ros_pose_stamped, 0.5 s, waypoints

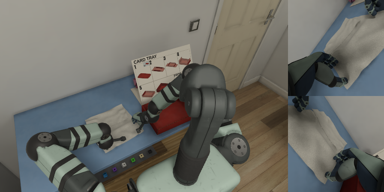R 504 -68 23, 3 0 -100, 98 20 3, 43, tips 13 13 105, 18 68 106, 4 69 105, -11 70 102. L 480 139 23, 2 0 -100, -100 -5 -2, 49, tips 13 -8 104, 17 -70 105, 3 -70 105, -11 -71 102. Base. Camera -87 206 911, 62 -33 -71, -47 -88 0
right_pose: {position: {x: 0.5044, y: -0.0680, z: 0.0229}, orientation: {x: 0.634, y: 0.774, z: 0.009, w: 0.010}}
right_gripper: {position: 0.0430}
right_thumb: {thumb_x: 0.0130, thumb_y: 0.0131, thumb_z: 0.1048}
right_index: {index_x: 0.0179, index_y: 0.0683, index_z: 0.1056}
right_middle: {middle_x: 0.0036, middle_y: 0.0690, middle_z: 0.1054}
right_ring: {ring_x: -0.0107, ring_y: 0.0705, ring_z: 0.1024}
left_pose: {position: {x: 0.4801, y: 0.1391, z: 0.0232}, orientation: {x: -0.725, y: 0.688, z: -0.005, w: 0.008}}
left_gripper: {position: 0.0488}
left_thumb: {thumb_x: 0.0126, thumb_y: -0.0085, thumb_z: 0.1044}
left_index: {index_x: 0.0175, index_y: -0.0700, index_z: 0.1052}
left_middle: {middle_x: 0.0034, middle_y: -0.0698, middle_z: 0.1055}
left_ring: {ring_x: -0.0107, ring_y: -0.0708, ring_z: 0.1024}
base: {forward: 0.0000, left: 0.0000, turn_left: 0.000}

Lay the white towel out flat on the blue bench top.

right_pose: {position: {x: 0.5029, y: -0.0673, z: 0.0075}, orientation: {x: 0.634, y: 0.773, z: 0.011, w: 0.010}}
right_gripper: {position: 0.0482}
right_thumb: {thumb_x: 0.0127, thumb_y: 0.0085, thumb_z: 0.1047}
right_index: {index_x: 0.0179, index_y: 0.0694, index_z: 0.1056}
right_middle: {middle_x: 0.0036, middle_y: 0.0695, middle_z: 0.1054}
right_ring: {ring_x: -0.0107, ring_y: 0.0703, ring_z: 0.1023}
left_pose: {position: {x: 0.4789, y: 0.1385, z: 0.0082}, orientation: {x: -0.725, y: 0.689, z: -0.007, w: 0.008}}
left_thumb: {thumb_x: 0.0127, thumb_y: -0.0080, thumb_z: 0.1044}
left_index: {index_x: 0.0175, index_y: -0.0701, index_z: 0.1052}
left_middle: {middle_x: 0.0033, middle_y: -0.0695, middle_z: 0.1054}
left_ring: {ring_x: -0.0107, ring_y: -0.0706, ring_z: 0.1024}
base: {forward: 0.0001, left: 0.0000, turn_left: 0.000}
